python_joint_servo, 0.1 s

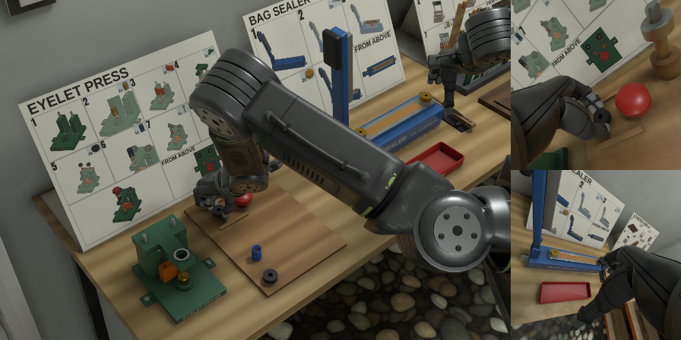R joints 118 6 -100 102 79 -81 98, 466 89 279, 0 0 -100, 100 0 0, 81, tips 13 -10 103, 18 89 104, 3 89 105, -11 90 102, -24 88 86. L joints -49 127 -7 107 32 -35 134, 445 492 26, -1 0 -100, -71 -70 1, 23, tips 12 -20 105, 20 -56 106, 5 -56 106, -9 -34 55, -18 -33 50. Torso joints 705. Base. Camera -425 475 939, 73 -5 -68, -5 -100 1
right.servo_j([2.060, 0.104, -1.754, 1.786, 1.373, -1.412, 1.714])
right.gripper.move(0.081)
right.move_thumb(0.013, -0.010, 0.103)
right.move_index(0.018, 0.089, 0.104)
right.move_middle(0.003, 0.089, 0.105)
right.move_ring(-0.011, 0.090, 0.102)
right.move_little(-0.024, 0.088, 0.086)
left.servo_j([-0.859, 2.218, -0.122, 1.870, 0.562, -0.602, 2.332])
left.gripper.move(0.023)
left.move_thumb(0.012, -0.020, 0.105)
left.move_index(0.020, -0.056, 0.106)
left.move_middle(0.005, -0.056, 0.106)
left.move_ring(-0.009, -0.034, 0.055)
left.move_little(-0.018, -0.033, 0.050)
torso.move(0.705)
base.move(0.000, 0.000, 0.000)

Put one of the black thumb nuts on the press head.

left.gripper.move(0.008)
left.move_thumb(0.012, -0.025, 0.104)
left.move_index(0.020, -0.053, 0.105)
left.move_middle(0.005, -0.053, 0.105)
left.move_ring(-0.009, -0.034, 0.056)
